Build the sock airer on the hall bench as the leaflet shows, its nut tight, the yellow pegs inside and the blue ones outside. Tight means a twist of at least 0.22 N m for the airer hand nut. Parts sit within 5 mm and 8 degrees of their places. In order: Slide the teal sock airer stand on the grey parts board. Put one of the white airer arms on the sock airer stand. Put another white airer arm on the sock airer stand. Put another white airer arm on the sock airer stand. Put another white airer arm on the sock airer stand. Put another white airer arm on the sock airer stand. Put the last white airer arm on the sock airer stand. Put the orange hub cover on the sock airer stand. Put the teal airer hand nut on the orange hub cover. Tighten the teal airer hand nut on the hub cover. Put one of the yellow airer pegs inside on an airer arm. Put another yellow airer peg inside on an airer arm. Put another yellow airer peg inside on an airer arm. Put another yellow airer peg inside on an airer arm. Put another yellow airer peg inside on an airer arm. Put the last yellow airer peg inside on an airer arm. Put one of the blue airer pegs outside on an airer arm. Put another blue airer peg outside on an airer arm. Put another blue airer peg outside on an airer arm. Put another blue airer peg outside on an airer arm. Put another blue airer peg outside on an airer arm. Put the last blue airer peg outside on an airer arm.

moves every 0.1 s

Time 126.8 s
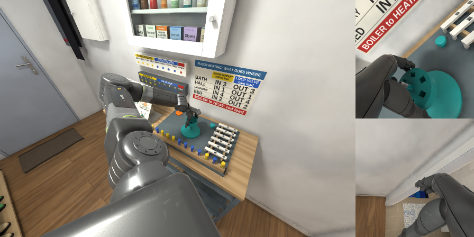C540 R643508245499600500591501542096t515488623i521606624m504606625r487607622l472604602e595510180 L524634397500600500435500424096t515512623i523394624m506394625r490460566l479461560e441552352 E565540

hold
Lt500497501i501506501m500503500
Lt500492501i501511501m500508500
Lt500488501i500514501m500512500
Lt500489500i500512500m500512500
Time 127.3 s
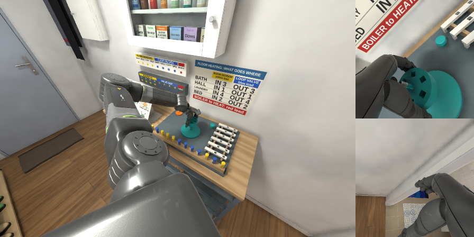C540 R643508245499600500591500542096t515488623i521606624m504606625r487607622l472604602e595510180 L524634397500600500435500424086t515505624i524405626m506401625r490460566l479461560e441552352 E565540

L500498498t500489500i500505500m500512500
Lt500495500i500499500m500505500
Lt500499500m501500500
Lt501483500i499509500m500507499r500500499l500500498
Lt502467498i499517500m500515498r500500497l501500497
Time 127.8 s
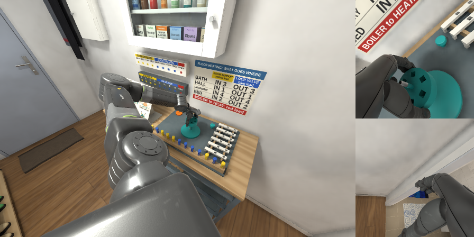C540 R643508245499600500591500542096t515488623i521606624m504606625r487607622l472604602e596510180 L524634397500600500435500424075t515498624i524409625m506409625r490460566l479461560e441552352 E565540

Lt503455493i499523499m500522497
Lr500500497l501499497
Lm500521497r500500497
L501498499r500500497l501500497
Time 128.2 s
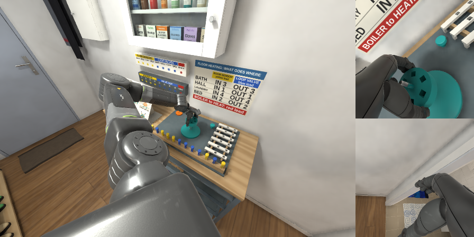C540 R643508245499600500591500542096t515488623i521606624m504606625r487607622l472604602e596510180 L524634397500600500435500424072t515496625i524410625m506410625r490460562l479460556e441552352 E565540

L501496499t503459493m500520497r500500497l500500498
L501493500t503460494i498521499r500500497l500500498
L501491500t503461494i498520499m500519497l500500498
L501491502500498500500t502462494r500499498l500499498
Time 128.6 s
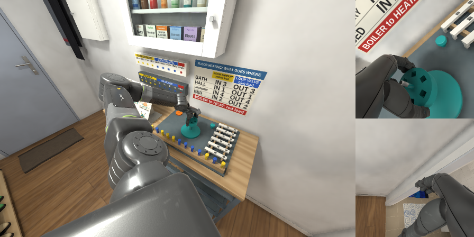C540 R643508245499600500591501542096t515488623i521606624m504606625r487607622l472604602e595510180 L524633397500600500435500424072t516497625i524410625m506410625r490460559l479460553e441552351 E565540

L500491505500497500500i498519499m499518497r500499498
L499492508501495500500t502463494l500499499
L498492510501494499500t502464495r499499499l500499499
L498490510501494499500t502466496i499518500m500517498
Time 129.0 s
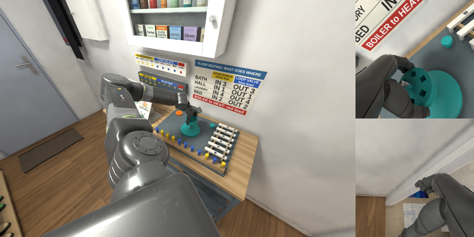C540 R643508245499600500591501542096t515488623i521606624m504606625r487607622l472604602e595510179 L524633400500600500440500420072t516496625i524410625m505410625r490459557l479459552e442552352 E565540

L498490510500495500500t501468497i499517500m501516498r500499499l500499499
L499493507500496500500t501469497i499516500m501515498r500498499
L500498503500497500500
L500501500t501466496i498518499m500517497
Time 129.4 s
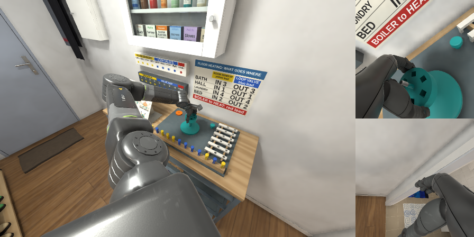C540 R643508245499600500591501542096t515488623i521606624m504606625r487607622l472604602e595510179 L523632403500600500445500417072t515497625i524410626m506410625r490458556l478458551e443553352 E565540

L500502498t502461494i498521499m500520497
L499500499t502459493i498522498
Li498521499
Lt502460494i498520499
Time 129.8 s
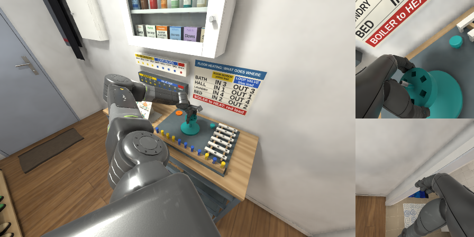C540 R643508245499600500591500542096t515488623i521606624m504606625r487607622l472604602e595510180 L524633404500600500445500417072t515497624i524410626m506410625r490457556l478458551e444554353 E565540

Lt502461494i498519499m499518497
Lt502462494
Lt502462495m500517497
Lt502463495i498518499
L500495499500500500500
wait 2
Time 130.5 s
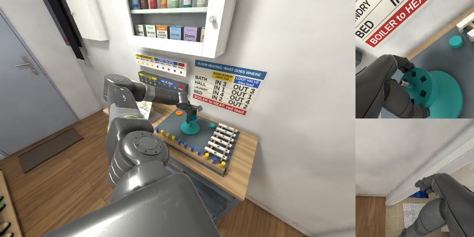C540 R643508245499600500591501542096t515488623i521606624m504606625r487607622l472604602e595510180 L524633404500600500445500417072t516497624i524410626m506411625r490457556l478458551e444553353 E565540

hold
L500494498
hold
hold
hold
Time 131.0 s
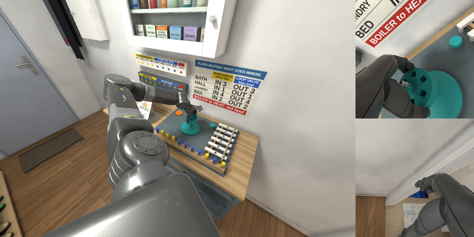C540 R643508245499600500591501542096t515488623i521606624m504606625r487607622l472604602e595510180 L524633403500600500445500417072t516497625i524410626m506410625r490457556l478458551e444553353 E565540

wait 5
L499498498t500479499i499510500m500509499
Lt500498500i500501500m500501500
Lt500501500i500499500m500499500
Lt500501500i500498500m500499500
